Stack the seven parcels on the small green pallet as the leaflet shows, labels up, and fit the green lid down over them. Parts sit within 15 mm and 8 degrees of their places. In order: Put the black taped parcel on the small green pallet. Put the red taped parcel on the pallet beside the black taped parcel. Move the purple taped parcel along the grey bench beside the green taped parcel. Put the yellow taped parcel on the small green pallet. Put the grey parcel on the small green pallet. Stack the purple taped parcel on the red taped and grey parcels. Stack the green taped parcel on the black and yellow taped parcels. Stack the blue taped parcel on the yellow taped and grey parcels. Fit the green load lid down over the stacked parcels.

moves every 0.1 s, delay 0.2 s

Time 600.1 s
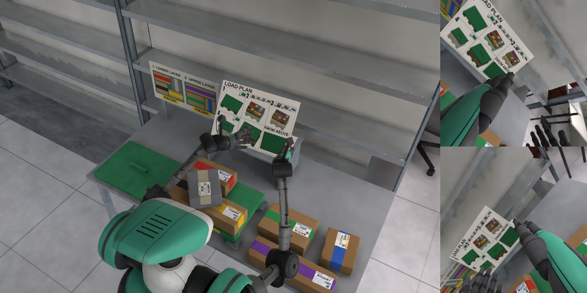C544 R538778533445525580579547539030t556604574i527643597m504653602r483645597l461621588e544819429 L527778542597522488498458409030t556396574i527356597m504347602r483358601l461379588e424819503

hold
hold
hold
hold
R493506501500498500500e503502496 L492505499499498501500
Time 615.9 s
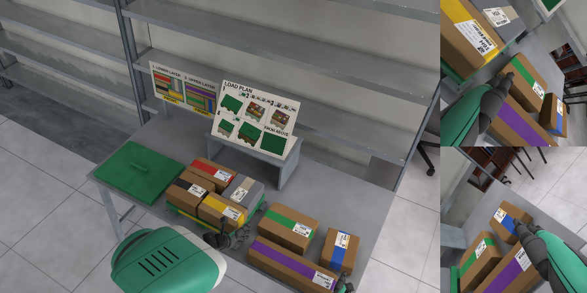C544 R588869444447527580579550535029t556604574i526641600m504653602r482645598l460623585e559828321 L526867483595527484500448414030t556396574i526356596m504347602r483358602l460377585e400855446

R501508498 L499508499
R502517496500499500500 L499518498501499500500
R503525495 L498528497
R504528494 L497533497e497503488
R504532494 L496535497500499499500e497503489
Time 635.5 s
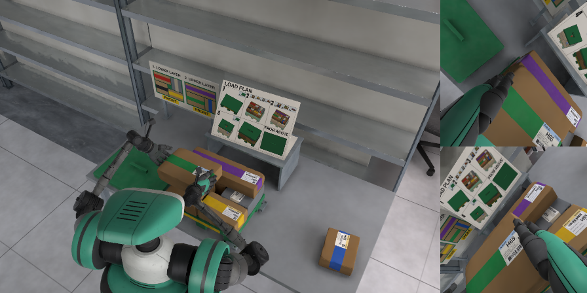C544 R457823537448530580580549534030t556604574i527644596m504653602r482645598l460623585e520841448 L437819558586544475520424438030t556396574i527356596m504346602r482355597l460377586e355822497

Li500515513l501505505
hold
hold
Li500515514l501504504
hold
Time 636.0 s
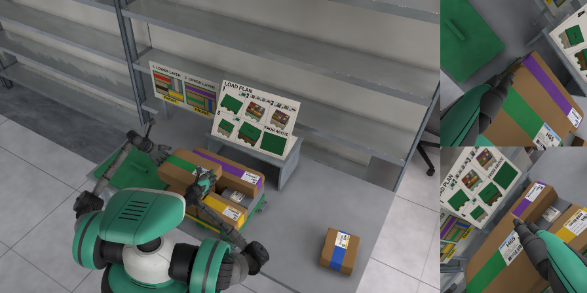C544 R458823537448530580580549534030t556604574i527644596m504653602r482645598l460623585e521841448 L438819558586544475521424438029t556396574i527357597m504347602r482356598l460378586e355822497

Rl501495506
Li500514514
hold
R486501504e496507494 L514503489
R487508506i500485514l502494506e492514489 L516510490i500514513l501504504
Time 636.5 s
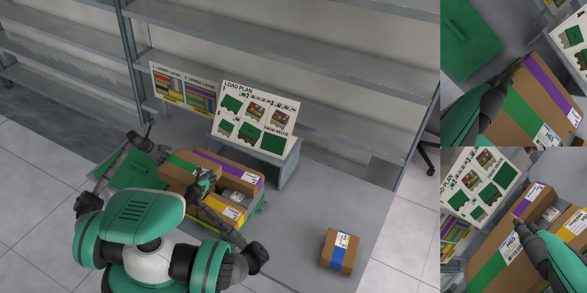C544 R458823537448530580580549534030t556604574i527644596m504653602r482645598l460623585e521841447 L438819558586544475521424438030t556396574i527356597m504347602r482355597l460378586e355822497

R488517506r501492507e492516484 L517520490495504493500i500513512
R489524505503493504500 L518528490l501503504
R489527504l501495505 L518530489495505492500i500514513
R489527503503494504500i500485514 L518529488495505492500
R488522503503494505500m500491509 L517524488
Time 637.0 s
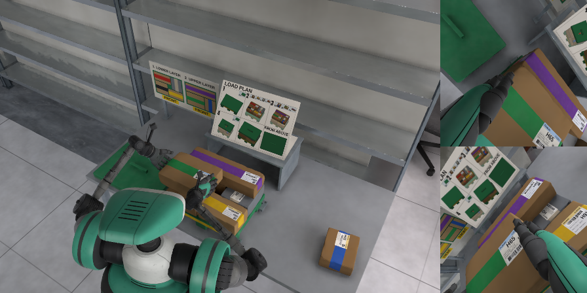C544 R459833538448531580581549533030t556604574i527644596m505653602r482644597l461623585e519846441 L439829558586544475521424439030t556396574i527356596m504346602r482355597l460377585e355826494

R487517503 L516519488495505493500i500515514l501505505
R487510504r501493508 L515512489r501508509
R486504504e497505494 Ll500504504
Ll500503503
Rr501492508l500494506
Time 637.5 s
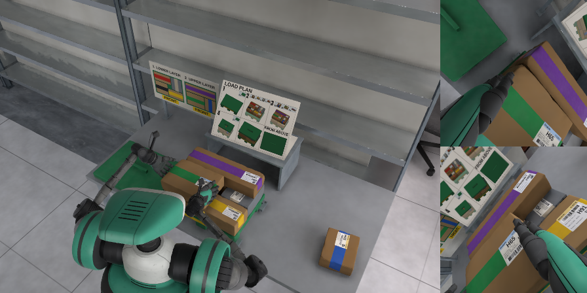C544 R460842538449532580581549532030t556604574i527644596m504653602r482645597l460623585e519849437 L440838558586543473520423440030t556396574i527356596m504346602r482355598l460378586e354829492

L515498489r501508508
R486497505 L515499490m501511511r501509509
R488501507i500484514r501492508 L517503492i500516514r501508508
R489505508l501494506 L519507493r501508509l501503503
R490507509m500492508 L520509494
R489507508503494505500 L519509493495505493500r501508508
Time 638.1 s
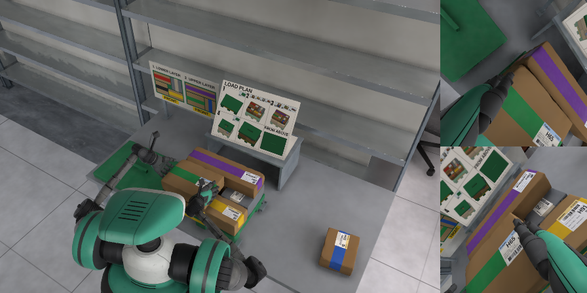C544 R461843539449532580581549532030t556604574i527643597m504653602r482644598l460623585e518849436 L441840559586543473520423440030t556396574i527356596m504346602r482355597l460377585e355829492

R488507507r501493508l501494506 L517508492r501511511
R486506506i500485514 L516507490496505492500m500512512
R486503505 Lr501508508
Rr501494507l501494507 L516502489496505493500
hold
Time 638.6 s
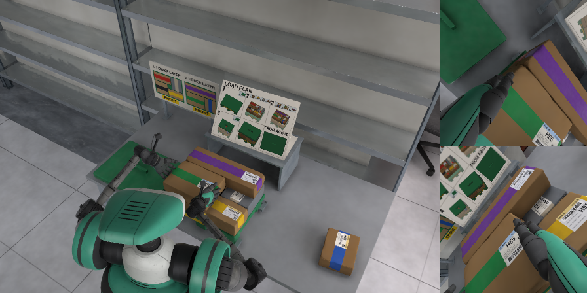C544 R462847540450532581581549531030t556604574i527643597m505653602r483645598l460622585e518850435 L442843560587542473519423439030t556396574i527357597m505347602r483355598l461378585e357830492

R486499505503493505500r500493507l500495506
Ri499485514m499493507 Li500516514
R489499504503494505500r500494506l500494506 L512501491496504494500m500511511
R493499502502496503500l500493507 L508501494497503496500
R496499501502498502500i499485514r500494505 L504500497498502497500r500507507l500502503
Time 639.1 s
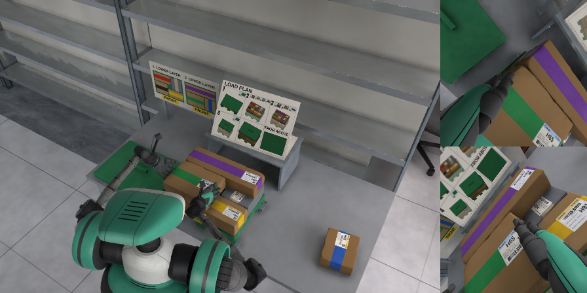C544 R462847540450532580582548531029t556604574i527643597m505653603r483644599l460622586e518850435 L442843561586543474520423439029t556396574i527357597m505347603r483356598l461378586e357830492

R499499499502498502500r500494505l500495505 L501499499498502498500i499513512r500506505
R503499496502496503500i499487511l501496504e512497492 L498498501498502497500m499509508l499499499
R508498492503493505500i499490508m500499501r500497502l501497502 L495497502m500505504l499498497
R509495491503492505500i499493506m500502498r500502498l501499500 L494496503i500506506m500503502
R507493492503493504500m500506494r500507494l500506494 L494494503499502497500i500505504r500496496
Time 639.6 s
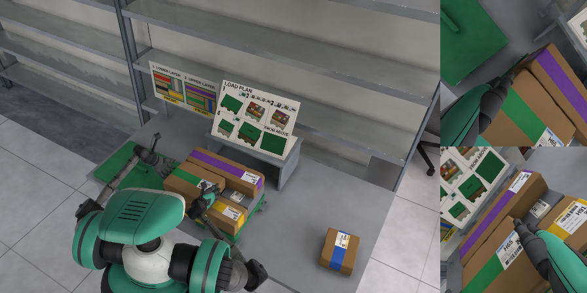C544 R464847538449531580581549533022t556604574i526636605m504646609r483637605l461616592e521850432 L439843562586544474521423439021t556396574i526365605m504355610r483362604l460379587e356830492

R504485495i500497502m500506494r500507494l499507493 L496486502i501501501m500494495r500495495l500499499
R501476498i501501499r500504496 L498476501i501499498m500492492r500495495
R500467500i501502497e503492513 L499467500i501497497m500492492r500497497
R500462500i501509492e502491518 L500462500i500492492r500498498
R500459500500500501500i500509492e501490520 L500459500i500492492r500498499
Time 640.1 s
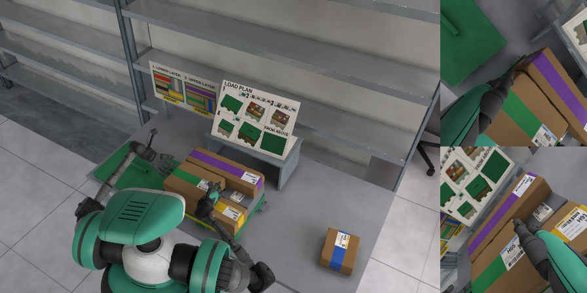C544 R466838536443527578577550539024t556604574i526633607m504653602r483645598l460622585e526847432 L438835563587541472518422440024t556397574i527366606m504349604r483357599l460377585e356827494

R499458500i500507493e498490522 L500458500i500493493
R500463500i500504495 L500463501i500496496
R500472500 L500472500
R500483500 L501484500
L500492500
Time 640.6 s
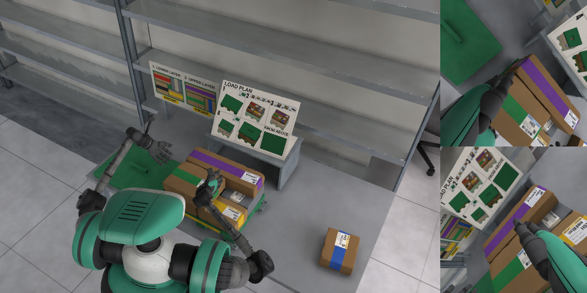C544 R466820535443527578577551539029t556604574i527643597m504653602r483645598l460623585e525843441 L438816563587541472518422440029t556396574i527357597m504347602r483355598l460377585e359819499

L500498500
hold
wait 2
B500495498
B501486494
B501476490
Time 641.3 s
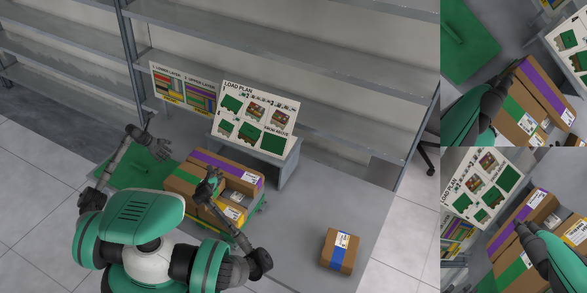C544 R466818536443527578577551539030t556604574i527643596m504653602r483645598l460623585e525842442 L438814563587541472518422440029t556396574i527357597m504347602r483355598l460377585e360819500

B501467486
B501458482
B502450479
B502443476
B502438474
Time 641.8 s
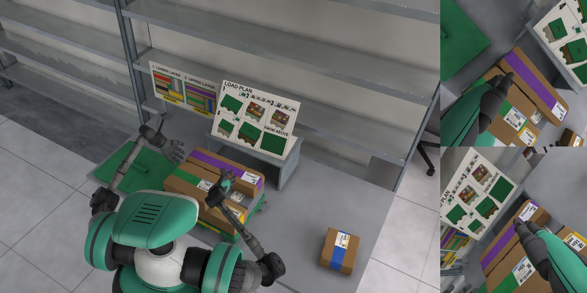C544 R487818530447527580579551535030t556604574i527643596m504653602r483645598l460623585e544842432 L459814559585541468515422439029t556396574i527357597m504347602r483355598l460377585e382819499

B502434472
B502431471
R500499499 B502430471
B502430471
B502432471
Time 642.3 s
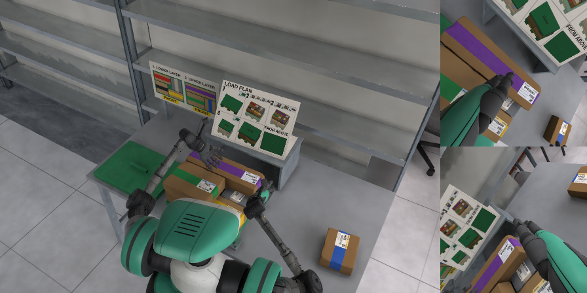C544 R529818515455527585582551528030t556604574i527643596m504653602r483645598l460623585e577842412 L505814547582541460509422438029t556396574i527357597m504347602r483355598l460377585e422819494

B501435473
B501441475
B502446478
B502454480
B502462484
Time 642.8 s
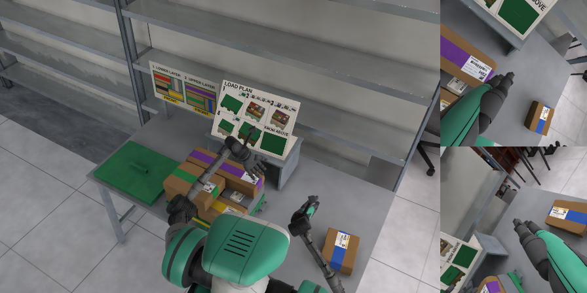C544 R570818496463527589584551520030t556604574i527643596m504653602r483645598l460623585e607842390 L549814529578542453503422437029t556396574i527357597m504347602r483355598l460377585e460819486

B501471487
B501480492
B500490496
hold
hold
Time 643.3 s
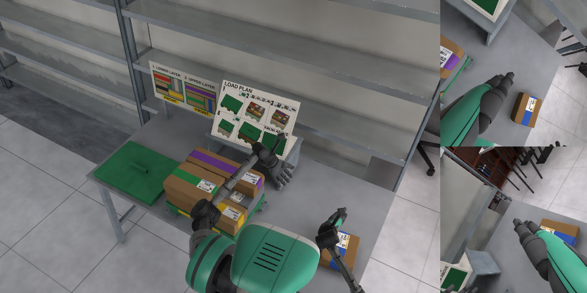C544 R590818486467527590584551516030t556604574i527643596m504653602r483645598l460623585e619842380 L570814520575542449500422437029t556396574i527357597m504347602r483355598l460377585e476819482

hold
hold
hold
R504505499500499500500 L504506495501499499500
R508513500500497500500 L508514491502497497500
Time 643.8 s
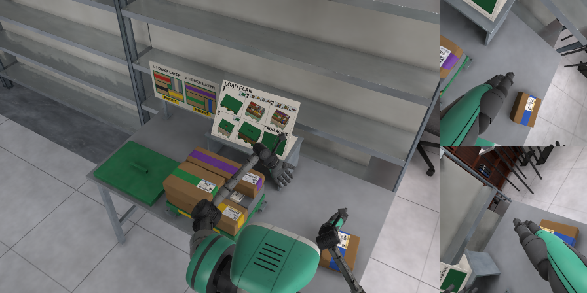C544 R589818486467527590585551516030t556604574i527643596m504653602r483645598l460623585e619842380 L570814520575541449500422437029t556396574i527357597m504347602r483355598l460377585e476819482

R515522498500495500500 L514523484504494496500
R520528494500494500500 L519529478505493495500
R524533491500492500500e513499460 L523535472506492494500
R527537491500492500500e513495459 L525539470507491493500
R528538492500491500500e512492461 L527540469507490493500
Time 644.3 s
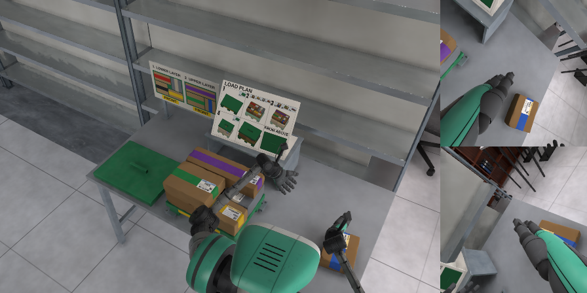C544 R595827485460527588583551522030t556604574i527643596m504653602r483645598l460623585e623843367 L576824514581540458501426433029t556396574i527357597m504347602r483355598l460377585e472829476

R528538492500491500500e510491465 L527540469507491493500
R528538491500492500500e510489470 L527541470508491493500
R528538491500492500500e510488475 L527541470508491494500
R528537492500492499500e510486481 L528540469508490494500
R527536492500492499500e510486486 L528540470508490494500
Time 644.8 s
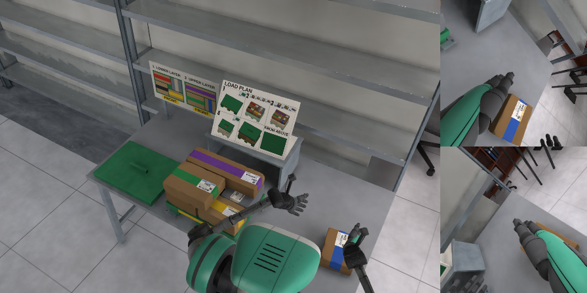C544 R608847482447527581579551535030t556604574i527643596m504653602r483645598l460623585e629838351 L591845500591534477505436423029t556396574i527357597m504347602r483355598l460377585e473843464

R525533493500493500500e510486491 L525537473508491495500
R522529494500494500500 L522532477507492496500
R517522495500496500500 L516525483505494497500
R511516497500497499500 L511518488503496498500
R506509498 L505510495
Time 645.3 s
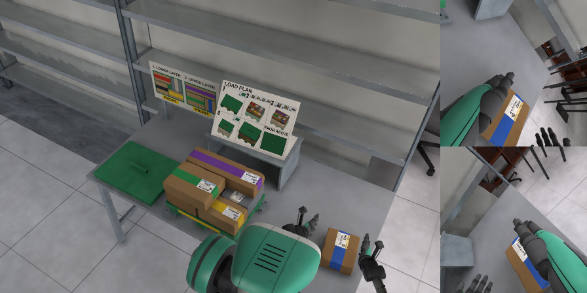C544 R620864479437526573574550545030t556604574i527643596m504653602r483645598l460623585e633832347 L604863488596528494511446417029t556396574i527357597m504347602r483355598l460377585e481854449

L502504498
hold
hold
hold
hold
R501508499 L501508499
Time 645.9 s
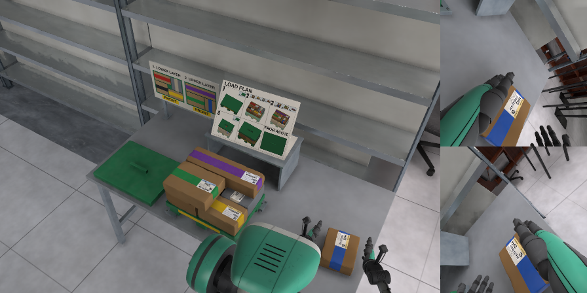C544 R622867478436527572573550546030t556604574i527643596m504653602r483645598l460623585e634832347 L606866486596528497513447416029t556396574i527357597m504347602r483355598l460377585e482855447

R502518499500499500500 L502518498501499500500
R503529498 L503530496
R504534499500499500500 L504535496502499499500e503506488
R504537499500499500500 L503538496e503505488
R503534500500499500500 L503534496501498499500e505505487
R500525501 L505525495
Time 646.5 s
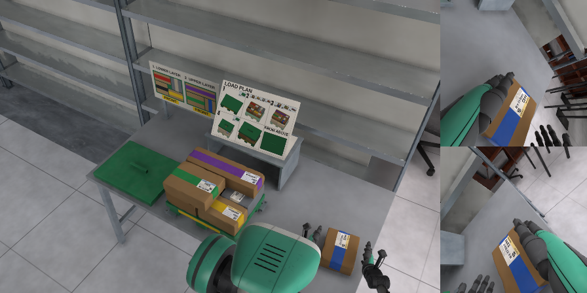C544 R623879478435527571572550548030t556604574i527643596m504653602r483645598l460623585e633834350 L608879485596527499513449415029t556396574i527357597m504347602r483355598l460377585e484858442

R495515503500499500500 L508515494
R487506506500498501500 L514505493500501499500
R481502508500498501500 L519501491500502499500
R479500509500498501500 L519499490500502499500
R482499508 L517499490499502499500
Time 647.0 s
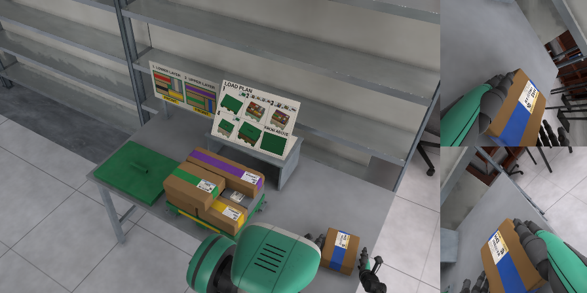C544 R620888479433526569570551550030t556604574i527643596m504653602r483645598l460623585e631836354 L613888482597526499513449415029t556396574i527357597m504347602r483355598l460377585e490859438

R484499506501498502500i500500501 L513498492
Rr500497504 L510498493r499504504
Ll500503504
Ri500496506m500495506 Lm500505506r499505506l500504505
Ri500495507m500494507r499495506 Li500505507m500506507r499504505
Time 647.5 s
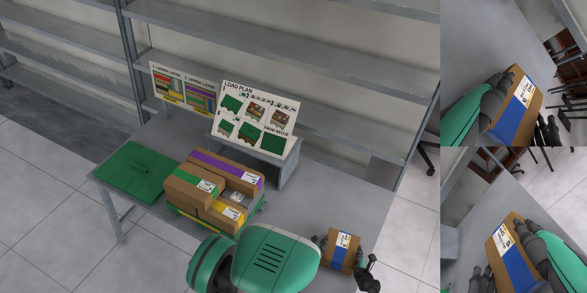C544 R617888481434527570572549549034t556604574i527648591m504658597r483649593l460626581e629839354 L616888481596528501515450415034t556396574i527352591m505342597r483351593l460374582e493859437

R485494502501498504500i500494508m500494508r499494507l500496505 L505493493498504496500i500506507m500506508r499506507
R479487500m500493508r499494507 L501486491498505496500i499507508m500507508l500505505e491498509
R471476497502499504500i501494507m501493509r500493508l500495506 L495474489498507496500i500509510m500508509r499506507l501505506
R465464495502501504500i501494507m501494507r500492509l501495506 L489462487498509496500i501507509m501509510r500506507l501505506
R460455494502502504500i501493507m501493508l501494507 L485453484499511496500i501507509r500506507
